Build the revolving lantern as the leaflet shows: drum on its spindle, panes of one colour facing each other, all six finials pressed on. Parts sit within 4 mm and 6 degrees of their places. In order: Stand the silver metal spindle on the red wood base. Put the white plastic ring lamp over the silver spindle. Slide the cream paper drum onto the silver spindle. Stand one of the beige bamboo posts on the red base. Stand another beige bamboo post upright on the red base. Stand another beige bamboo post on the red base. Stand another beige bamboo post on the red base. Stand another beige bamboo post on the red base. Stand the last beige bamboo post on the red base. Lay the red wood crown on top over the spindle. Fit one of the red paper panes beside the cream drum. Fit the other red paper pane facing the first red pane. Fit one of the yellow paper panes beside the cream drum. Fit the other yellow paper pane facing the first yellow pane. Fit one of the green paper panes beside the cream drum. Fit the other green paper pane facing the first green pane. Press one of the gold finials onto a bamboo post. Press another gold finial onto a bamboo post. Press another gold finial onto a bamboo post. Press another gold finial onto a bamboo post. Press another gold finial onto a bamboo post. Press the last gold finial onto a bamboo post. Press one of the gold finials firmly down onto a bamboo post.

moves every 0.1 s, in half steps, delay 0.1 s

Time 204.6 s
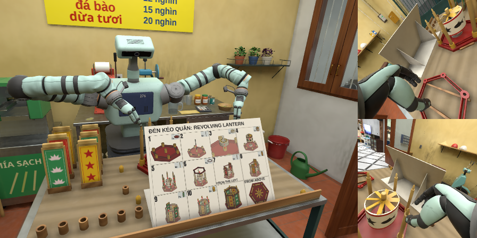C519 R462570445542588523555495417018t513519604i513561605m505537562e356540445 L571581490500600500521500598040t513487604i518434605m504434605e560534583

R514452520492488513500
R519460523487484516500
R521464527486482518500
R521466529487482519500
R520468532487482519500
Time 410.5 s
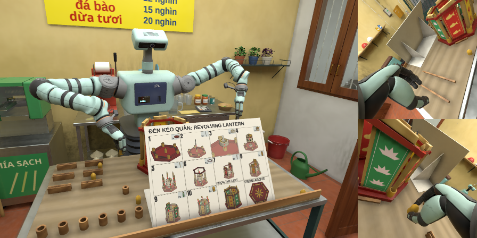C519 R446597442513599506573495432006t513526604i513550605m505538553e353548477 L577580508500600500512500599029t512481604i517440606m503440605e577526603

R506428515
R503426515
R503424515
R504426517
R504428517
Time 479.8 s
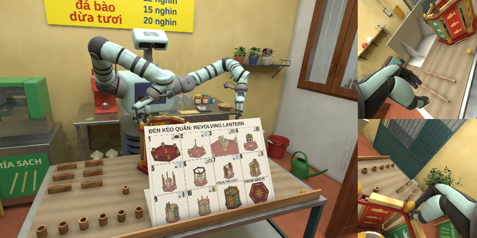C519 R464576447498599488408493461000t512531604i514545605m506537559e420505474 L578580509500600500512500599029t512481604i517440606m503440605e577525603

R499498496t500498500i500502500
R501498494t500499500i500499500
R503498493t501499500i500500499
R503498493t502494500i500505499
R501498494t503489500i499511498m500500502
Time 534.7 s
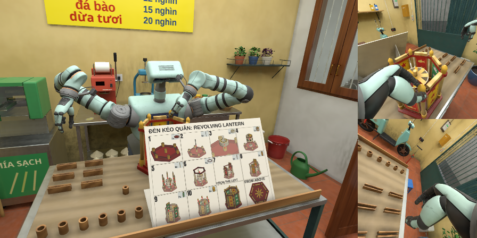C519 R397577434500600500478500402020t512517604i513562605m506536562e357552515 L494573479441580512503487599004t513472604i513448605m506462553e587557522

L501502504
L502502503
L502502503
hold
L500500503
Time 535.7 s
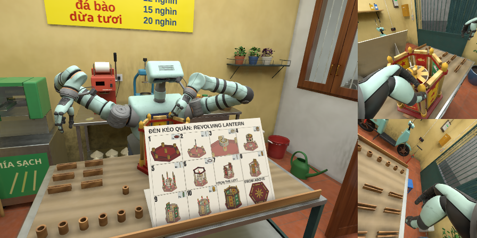C519 R396577434500600500478500402020t512517604i513562605m506536562e357552515 L494575479441580512503487599004t513472604i513448605m506462553e588558522

L501498502
L501496502
hold
hold
hold
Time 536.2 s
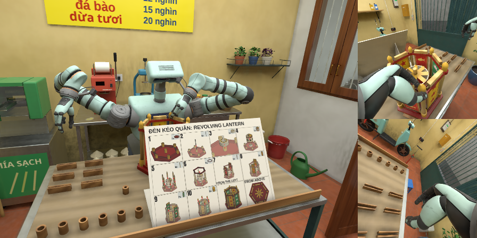C519 R397577434500600500478500402020t512517604i513562605m506536562e357552515 L494575479441580512503487599004t514472604i513449605m506462553e588558522

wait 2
L502500503t500487496i502511496
L502502503i502512496
L501502504t500486496
L500502503i502512496
L501504502
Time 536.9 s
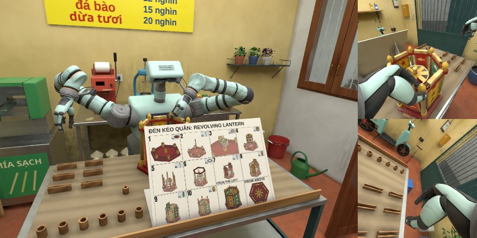C519 R396577435500600500478500402020t512517604i513562605m506536562e357552515 L494576479441580512503487599004t514472604i513449604m506462553e588558522

hold
hold
L501504504
hold
L500504503
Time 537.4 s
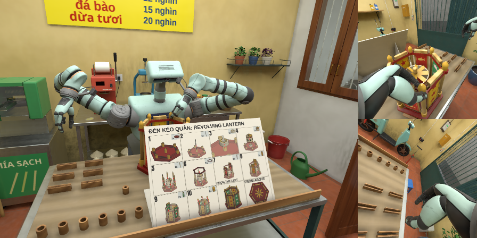C519 R396577435500600500478500402020t512517604i513562605m506536562e357552515 L494576479441580512503487599004t514472605i514449604m506462553e588558522

hold
hold
hold
hold
L500500503t499488496i501510497
L501496504
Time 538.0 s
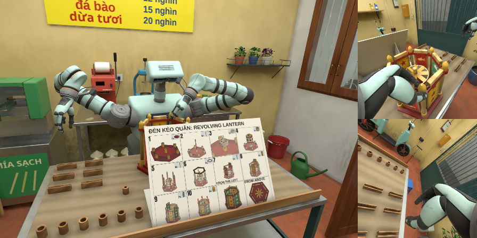C519 R397577435500600500478500402020t512517604i513562605m506536562e357552515 L494576479441580512503487599004t514472605i513449604m506462553e588558522

L501494504t499489496i501509497
L501494504
L501492504t501490497
L502492503t502490497
L502492503
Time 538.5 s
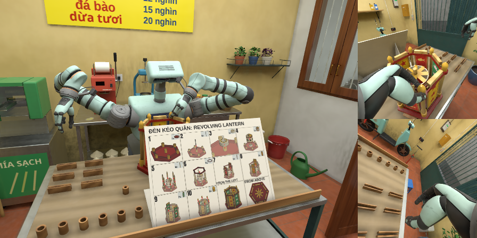C519 R396577434500600500478500402020t512517604i513562605m506536562e357552515 L494575479441580512503487599004t511472604i513449605m506462553e588558522

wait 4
Lt503490497i501509497
hold
hold
Lt503490497
L501494504
hold
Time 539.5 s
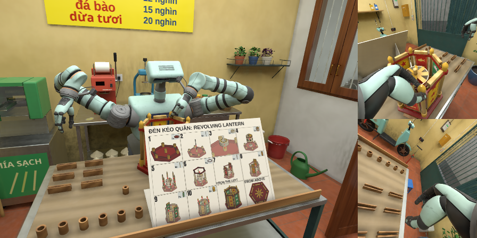C519 R397577434500600500478500402020t512517604i513562605m506536562e357552515 L494575479441580512503487599004t512472604i513449605m506462553e588557522

L501494502
hold
hold
L501496504
hold
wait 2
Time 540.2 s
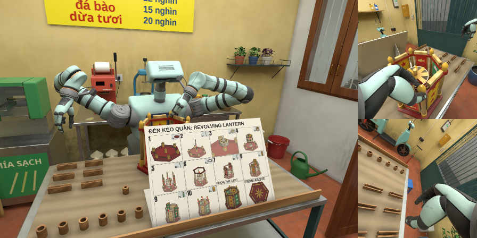C519 R396577434500600500478500402020t512517604i513562605m506536562e357552515 L494574479441580512503487599004t512472604i513449605m506462553e588557522

L502500503
L502504503
L501504504t504490497i501508498
L501504504
hold
hold
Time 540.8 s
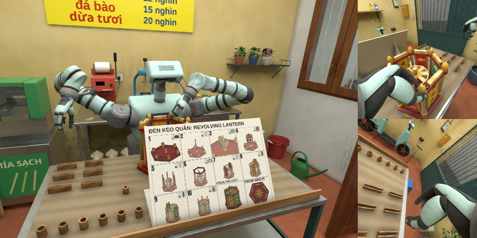C519 R397577434500600500478500402020t512517604i513562605m506536562e357552515 L494576479441580512503487599005t513472604i513449605m506462553e588558522

hold
Lt501495499i500504499
Lt499500500i500501500
Lt500501500i500499500
Lt500501500i500498500
Lt501502500i500498500
hold
Li500499500
hold
Lt500504500i500496500m500501503
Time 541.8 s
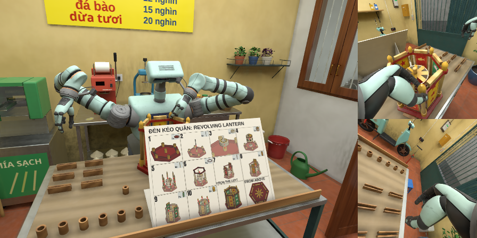C519 R397577434500600500478500402020t512517604i513562605m506536562e357552515 L494576479441580512503487599009t513476605i513446605m506462553e588558522

Lm500500505
Lm500500505
Lm499500505
L502494503m499500504
L502484503m500501503
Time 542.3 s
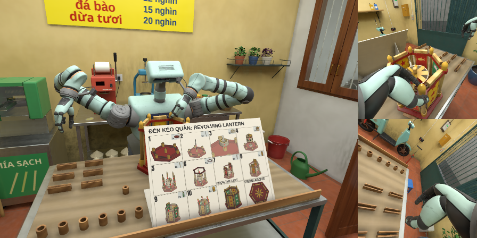C519 R397577434500600500478500402020t512517604i513562605m506536562e357552515 L494575479441580512503487599015t513479605i513442605m505463560e588558522

L504472502t500501500m500500503
L504464502
L503460498499500498500i500499500m500500501
L502458489498502497500
L496468473495502493500
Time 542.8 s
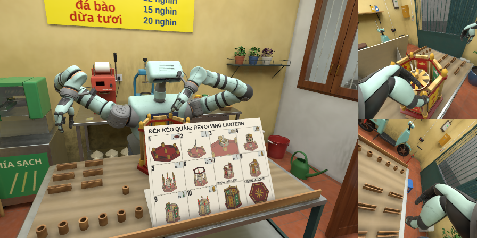C519 R397577435500600500478500402020t512517604i513562605m506536562e357552515 L495565477443581512504488599016t513480605i513441605m505463562e586554523

L489482456494500487500
L485492444492500486500
L483496441491502487500
L484498443491502487500
L487498443491500487500
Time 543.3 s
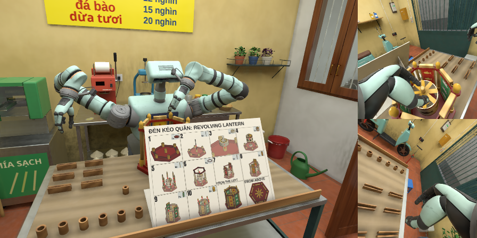C519 R396577434500600500478500402020t512517604i513562605m506536562e357552515 L492564462454588508504493600016t513480605i513441605m505463562e576551513

L488498445489500488500t500501500
L488496442488500486500
L487494440490500485500
L486492442491502487500
L484492443491502487500
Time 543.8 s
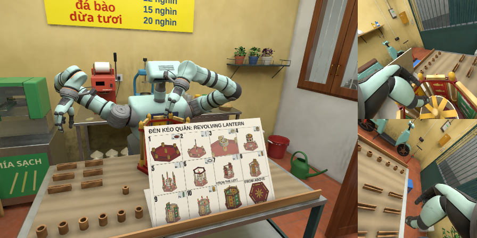C519 R396577434500600500478500402020t512517604i513562605m506536562e357552515 L488564443467594502506500600016t513481605i513441605m505463562e564550504

L484496443490500485500
L486502449490500490500
L489508461494500495500
L492512471496500498500
L496512481
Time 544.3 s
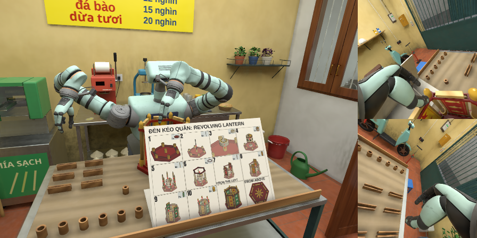C519 R396577434500600500478500402020t512517604i513562605m506536562e357552515 L485566431474597498506504600017t513481605i513441605m505463562e553551498

L499506488
hold
hold
L501498504
hold
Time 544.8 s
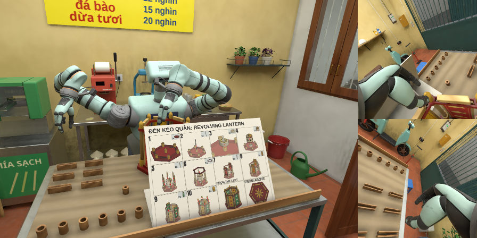C519 R396577434500600500478500402020t512517604i513562605m506536562e357552515 L485567430474596497506505600017t513481605i513441605m505463562e553552497

L502500503
L501502504
L499506506
L500508507
L502508506
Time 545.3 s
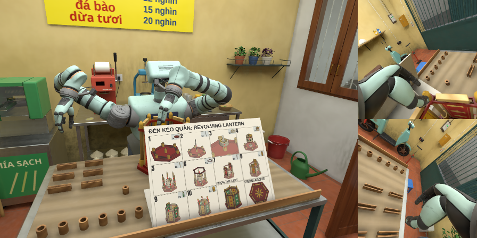C519 R396577434500600500478500402020t512517604i513562605m506536562e357552515 L485569430474596497506505600017t513481605i513441605m505463562e554553497

L501508504
L501508504t500499500
L501508504
L501508504
L502506503
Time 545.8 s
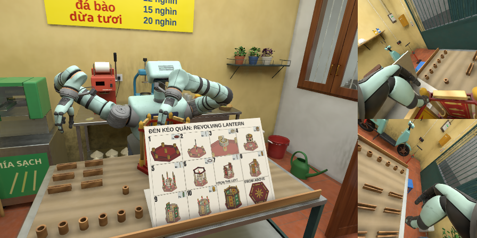C519 R396577434500600500478500402020t512517604i513562605m506536562e357552515 L484572430474596497506505600016t513480605i513441605m505463562e555555497

L501506502
L500508503i500501500
L501508504
L502508503
L502506503
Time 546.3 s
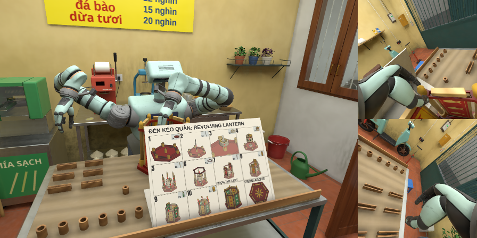C519 R396577434500600500478500402020t512517604i513562605m506536562e357552515 L484575430474596497506505600015t513480605i513441605m505463562e555556497

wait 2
Lt500499500
Lt500493500i500506500
Lt500489500i501511500
Lt500496499i500504499
Lt500499500i500502500
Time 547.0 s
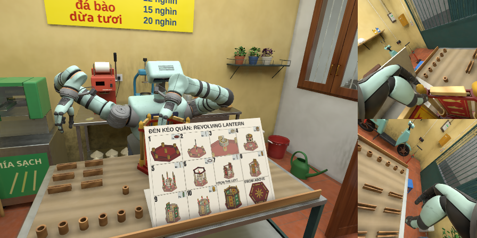C519 R396577434500600500478500402020t512517604i513562605m506536562e357552515 L484575430474596497506505600006t513474605i513447606m505463562e556556497

Lt500497499i500504499
Lt501492498i501509498m500500498
Lt501489497i502511497m500500497
Li501509497
Li501509497m500500497
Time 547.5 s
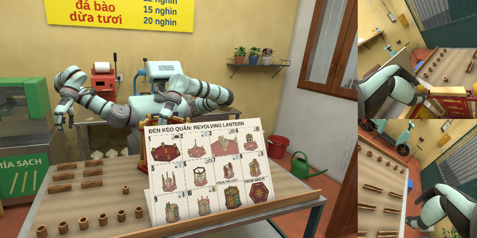C519 R396577434500600500478500402020t512517604i513562605m506536562e357552515 L484575430474596497506505600005t513473604i514449605m505463560e556556497

hold
Lm500500497
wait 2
L500494503m500500498
hold
L500494503
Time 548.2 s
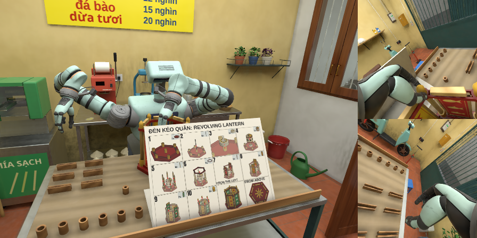C519 R396577434500600500478500402020t512517604i513562605m506536562e357552515 L484575430474596497506505600005t513473604i513449605m506463556e555556497

L501492502m500500498
L502492503
L502492503
hold
hold
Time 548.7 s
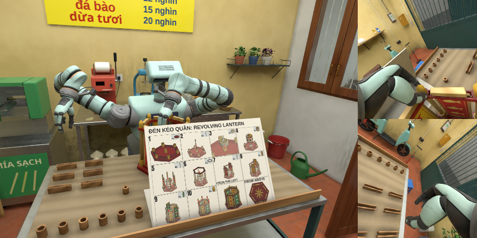C519 R396577434500600500478500402020t512517604i513562605m506536562e357552515 L484574430474596497506505600005t513473604i513449605m506463553e555556497

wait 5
L501498504
L501500504
L502502503
L502504503
L502502503
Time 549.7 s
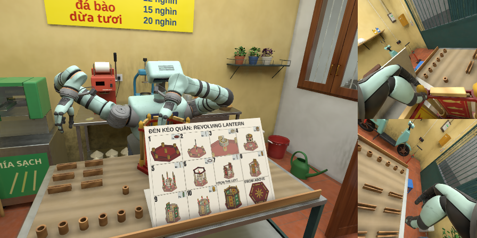C519 R396577434500600500478500402020t512517604i513562605m506536562e357552515 L484575430474596497506505600005t513473604i513449605m506463553e555556497

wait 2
Lt500492498i501507498m500499499
Lt500497499i500502499m500499500
Lt500501500i500499500m500501500
Lt500502500i500499500m500501501
Lt500502500i500499500
Lt500502500i500498500
hold
Lm500500501
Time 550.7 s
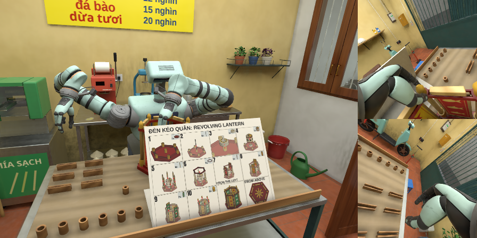C519 R396577434500600500478500402020t512517604i513562605m506536562e357552515 L484576430474596497506505600009t513476604i513445605m506463554e556557496

Lt500502500i500498500m500500504
Lt500503500i500496500m500500505
Lt500503500i500497500m500500505
Lm500500504
Li500499500m500500504
L502484503t500501500m500500502
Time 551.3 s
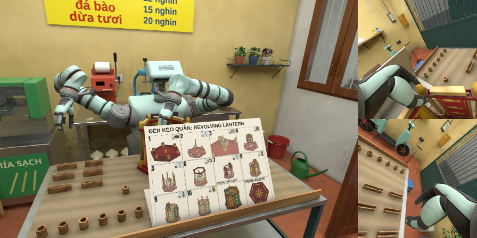C519 R396577434500600500478500402020t512517604i513562605m506536562e357552515 L484576430474596497506505600014t513479604i513442605m506464560e556557497

L502470503i500499500m500500502
L500458503t500501500
L501448504t500502500i500499500
L510446510497498500500i500499500
L522450521497494500500t500503500i500498500
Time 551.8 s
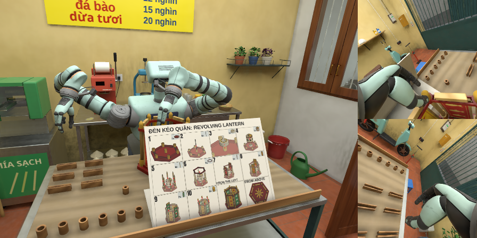C519 R396577434500600500478500402020t512517604i513562605m506536562e357552515 L485566430474596497506505600016t512481604i513441605m506464562e553551498

L541464537500492500500
L559480549500488500500t500502500i500498500
L567488553500486500500t500502500i500498500
L568490555500488500500i500498500
L565490557502488499500t501502500i500498500
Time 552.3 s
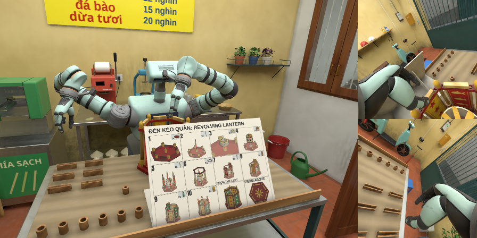C519 R397577434500600500478500402020t512517604i513562605m506536562e357552515 L500559443474596492495507600021t512484604i513438605m506464563e567547509

L563490558502486499500t501502500i500498500
L565490557502486499500t500503500i500497500
L568490557503488500500i500498500
L568490557503488500500t500503500i500497500
L565492557502486499500
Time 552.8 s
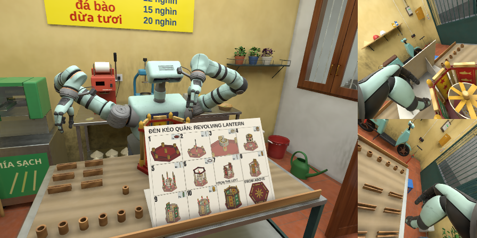C519 R396577434500600500478500402020t512517604i513562605m506536562e357553515 L516557457475596490483506598025t513486604i513435605m506464563e581545525

L567498550502486499500t500503500i500497500
L571506545502488499500
L573514541502486499500t500504500i500497500
L574518536502486499500t500502500
L572518532503486500500t500504500i500496500
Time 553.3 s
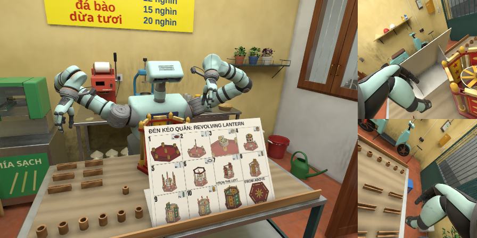C519 R397577434500600500478500402020t512517604i513562605m506536562e357553515 L534559469477596486471506595031t513490604i513431605m506464563e592549543

L568516533503486500500t500502500i500498500
L567516536502486499500t500505500i500496500
L568514537499486498500t500503500i500498500
L571516538500486500500t500505500i500495500
L573518537502486499500t500503500i500498500
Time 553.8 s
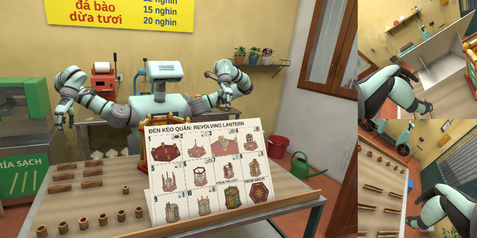C519 R397577435500600500478500402020t512517604i513562605m506536562e357553515 L556565480478596483457506590038t512495604i513426605m506464563e599555561

L574518536502486499500t500505500i500495500
L570516534502486499500t500503500i500497500
L561514530502488499500t500504500i500496500
L550510526500490500500i500497500
L537506518500492500500
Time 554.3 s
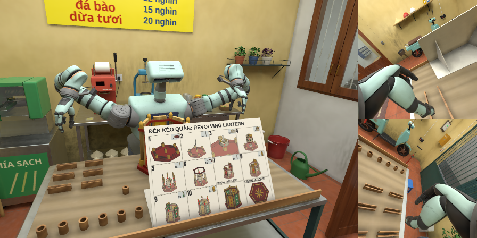C519 R397577435500600500478500402020t512517604i513562605m506536562e357552515 L574570488480596481446506584047t512501604i513420606m506464563e599561578

L524504513
L511502509
hold
hold
hold
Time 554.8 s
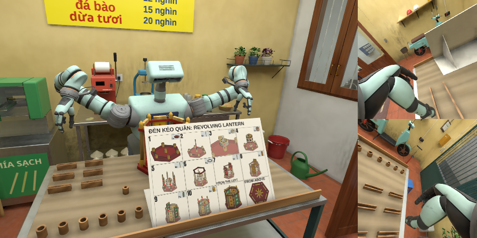C519 R397577435500600500478500402020t512517604i513562605m506536562e357552515 L577571490481596481445505583048t512502604i513419606m506464563e598562581

hold
L498496501500498500500
hold
L498498501
L498498501
hold
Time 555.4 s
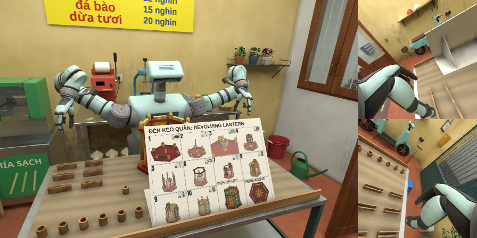C519 R397577435500600500478500402020t512517604i513562605m506536562e357552515 L577571490481596481444505583048t512502604i513419606m506464563e598562580

hold
hold
hold
hold
hold
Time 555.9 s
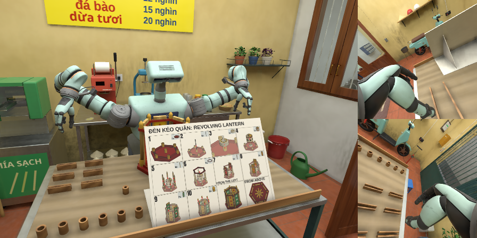C519 R397577435500600500478500402020t512517604i513562605m506536562e357552515 L577571490481596481444505583048t512502604i513419606m506464563e598562580

done
